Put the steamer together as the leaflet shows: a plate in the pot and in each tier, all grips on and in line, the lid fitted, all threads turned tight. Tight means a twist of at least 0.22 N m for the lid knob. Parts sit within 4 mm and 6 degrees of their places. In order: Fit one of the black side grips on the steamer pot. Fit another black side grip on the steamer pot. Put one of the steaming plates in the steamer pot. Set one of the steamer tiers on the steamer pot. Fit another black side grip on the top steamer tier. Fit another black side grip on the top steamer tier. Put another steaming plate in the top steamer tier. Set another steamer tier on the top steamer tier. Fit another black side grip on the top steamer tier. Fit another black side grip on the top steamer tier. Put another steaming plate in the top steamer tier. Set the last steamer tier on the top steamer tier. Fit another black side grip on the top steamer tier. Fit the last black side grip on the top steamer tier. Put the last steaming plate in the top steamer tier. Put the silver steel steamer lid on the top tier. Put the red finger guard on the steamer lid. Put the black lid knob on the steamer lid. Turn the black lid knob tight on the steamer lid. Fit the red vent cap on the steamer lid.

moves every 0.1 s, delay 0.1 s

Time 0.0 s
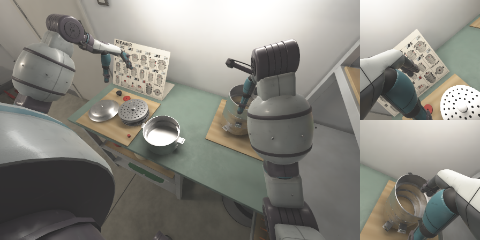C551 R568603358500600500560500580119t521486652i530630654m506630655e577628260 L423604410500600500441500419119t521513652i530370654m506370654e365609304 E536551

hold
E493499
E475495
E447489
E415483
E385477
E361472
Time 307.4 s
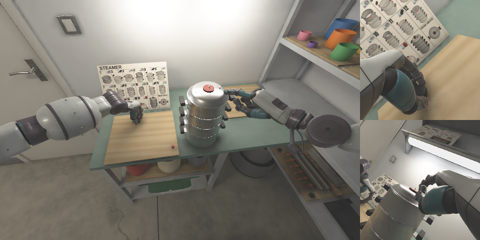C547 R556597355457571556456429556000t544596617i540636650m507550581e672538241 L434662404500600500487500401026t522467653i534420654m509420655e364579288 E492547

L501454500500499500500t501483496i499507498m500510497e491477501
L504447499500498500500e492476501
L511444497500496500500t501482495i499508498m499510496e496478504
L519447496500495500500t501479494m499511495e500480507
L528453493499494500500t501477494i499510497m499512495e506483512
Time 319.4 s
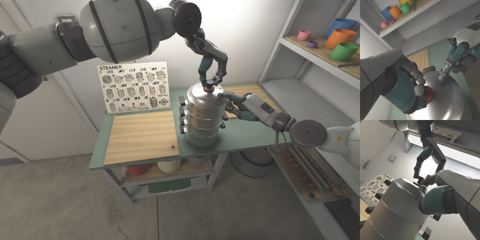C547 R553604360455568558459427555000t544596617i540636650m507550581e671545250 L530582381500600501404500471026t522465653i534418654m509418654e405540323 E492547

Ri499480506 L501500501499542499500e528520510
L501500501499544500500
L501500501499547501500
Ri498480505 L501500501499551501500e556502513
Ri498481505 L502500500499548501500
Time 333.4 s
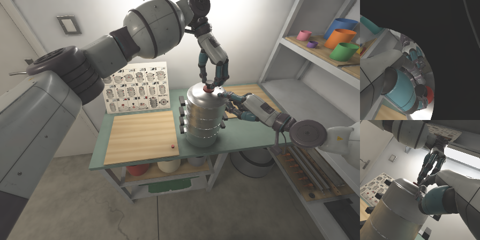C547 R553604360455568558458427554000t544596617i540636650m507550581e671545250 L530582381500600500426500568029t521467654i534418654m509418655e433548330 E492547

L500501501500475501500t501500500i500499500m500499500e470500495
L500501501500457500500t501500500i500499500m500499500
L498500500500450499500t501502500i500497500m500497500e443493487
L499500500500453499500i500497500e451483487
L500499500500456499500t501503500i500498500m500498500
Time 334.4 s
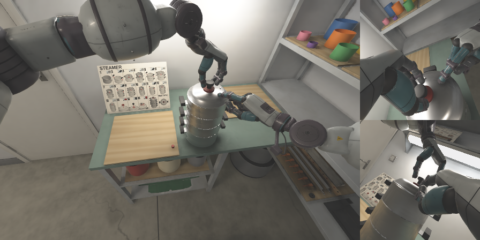C547 R553604360455568558458427554000t544596617i540635650m507550581e671545250 L530582381499600499418499442037t522471654i534414654m509414655e404534323 E492547

L501502502501460500500e510536505
L501501502501457501500e520536508
L501500502501453501500
Ri499484505 L502500502501448501500t500496500i500504500m500504500
L502500502501443502500t500494500i500507500m500506500
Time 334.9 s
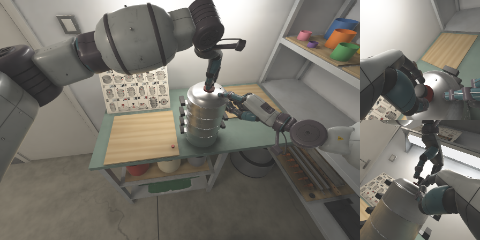C547 R553604360455568558458427554000t544596617i540636650m507550581e671545250 L530582381502600499484499401035t522470654i534414655m509415655e414545326 E492547

L502501502501450502500t500494500i500507500m500506500
L501500502501472502500t500500499i500507500m500506500e529493506
L500501501501501502500t501495499i499502499m500503499
L499501501500530501500t502489497i499503498m500505497
L498502500500548501500t502483496i499505498m500506496e458506490
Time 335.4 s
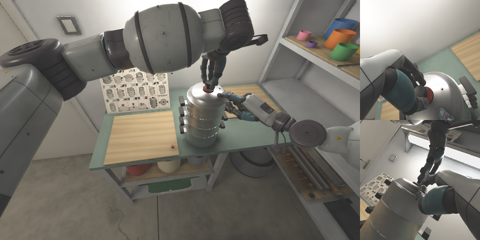C547 R552605361455569558458427554000t544596617i541636650m507550581e671546250 L530582382500600500511500401028t522467653i534420655m509419655e421544328 E492547

L498501500500554500500
L499500500500553499500t499486497m500507498e460493487
L499500501500548498500i499507498e467472488
L499500501500542498500m500508497e477472491
L499501501499539498500e488487495
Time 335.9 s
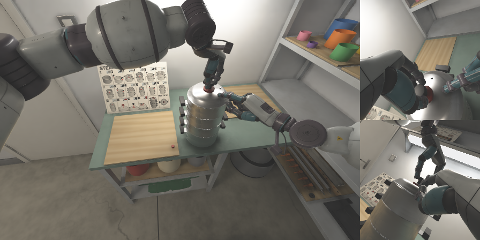C547 R553604360455568558458427554000t544596617i540636650m507550581e671545250 L530582381499600501431500428026t523465653i534419655m509418655e405537323 E492547

L499500502499538498500
L500500502499539498500
Ri498484504 L500500502499539499500e513522505
L500500502499540499500
L500500502499542500500
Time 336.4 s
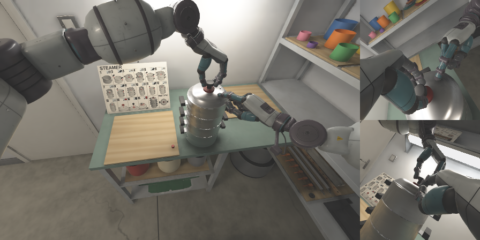C547 R553604361455569558458427554000t544596617i540636650m507550581e671546250 L530582381500600501401500489026t522465653i534420655m509418655e408544325 E492547

L500500502499544500500e538514512
L500500502499548500500
L500500502499553500500e558500513
L501500501499544500500
L501500501499524501500
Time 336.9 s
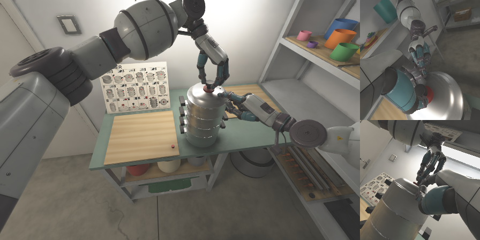C547 R552604360455569558458427554000t544596617i540636649m507550581e671545250 L529582381501600500424501565026t522465653i534420655m509418655e431548330 E492547

Ri498484505
hold
hold
L500500501500499500500t500494498i499503499m500504498
L500501501500498500500t501500500i500499500m500501500
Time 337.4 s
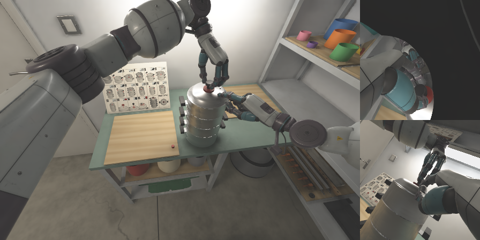C547 R553604360455569558458427554000t544596617i540636649m507550581e671545250 L529582381500600500428500569027t522466653i534420655m509418655e434547330 E492547

L500501501500496500500t500501500m500499500
Ri499483505 L500500501500492500500i500499500
L500501501500475500500i500499500m500499500e471501496
L500501501500458500500t500501500i500499500m500499500
L499500500500451500500t501503500i500496500m500496500e446493488
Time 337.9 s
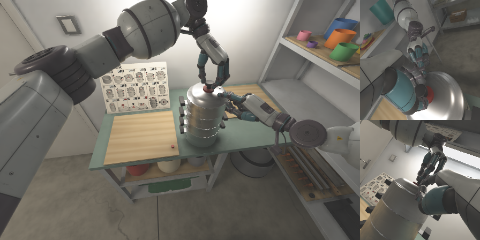C547 R552604360455569557458427554000t544596617i541637649m507550581e671545249 L529582381499600500409499542031t522468653i535417655m509416655e423547328 E492547

L499500500500453499500t501504500m500497500e451482487
Ri498483505 L500500500500456498500t500502500i500497500
L501501500500459498500e468476488
L501501500501461499500i499499500
L500499501501463499500t499500500i499500500
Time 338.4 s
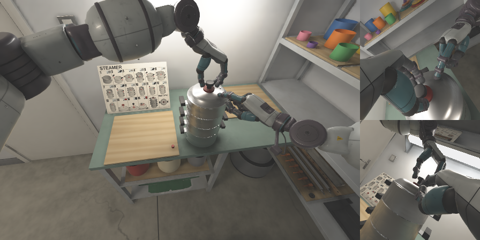C547 R553605361455569558458427554000t544596617i540636650m507550581e671546250 L530583381499600499406499466037t522471653i534413655m509413655e405536323 E492547

L500501500501463499500e491480495
L501501501501463499500e499501500
L502500501501463500500e507524505
L501502502500460501500e517544509
Ri499483505 L501500503500453501500e530540511
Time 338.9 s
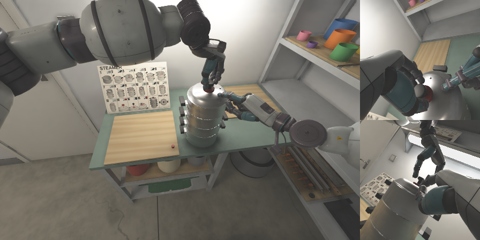C547 R553604360455569558458427555000t544596617i540636650m507550581e671545250 L530582381501600499447499415037t522471653i534413655m509413655e406540324 E492547

L501500503501446501500t500497500i500503500m500503500
L502499502501442502500t500495500i500505500m500506500
L502500501501447503500t500495500i500505500
Ri499484505 L502501501501470503500t500501500i500506500m500506500e532489508
L501501501501498502500t500501500i500506500m500501500e504486501
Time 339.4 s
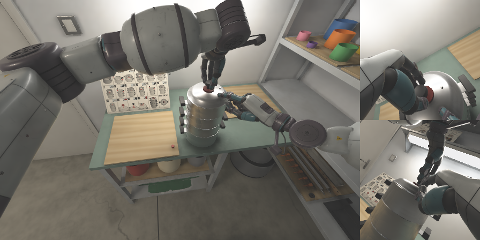C547 R552605360455569558458427554000t544596617i541637650m507550581e670546250 L530582382501600500528499404029t521468653i534419655m509418655e425544329 E492547

L499501501500528501500t501495499i500502499m500503499e474492494
Ri498483505 L499501500500546500500t501488498i499502499m500504498
L498501500500552500500t501484496i499504498m500507497e456510488
L499500500500552499500i499506498
L500500501500548498500t499487497m500508497e470504489
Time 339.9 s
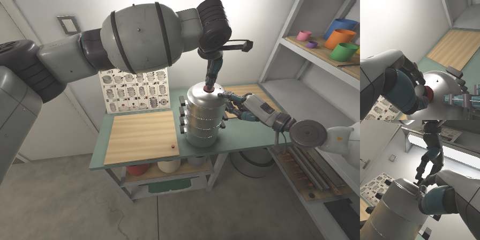C547 R553604360455568558458427554000t544596617i540636650m507550581e671545250 L530582381499600500459499409027t523466653i534419655m509418655e410544325 E492547

L499500501500544498500i499507498e477484491
L499500501499541498500e485476494
Ri498484504 L499500501499540498500e494489498
L500500502499539499500
L500500502499539499500
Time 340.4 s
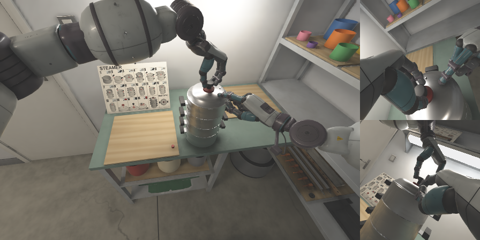C547 R552604360455569558458427554000t544596617i540636650m507550581e671545250 L530582381499600501408499460027t522466653i534419654m509419655e404540323 E492547

L500500502499540499500
L500500502499542499500e528518509
L500500502499544500500
L500500502500548500500
L500501502500552500500e557501514
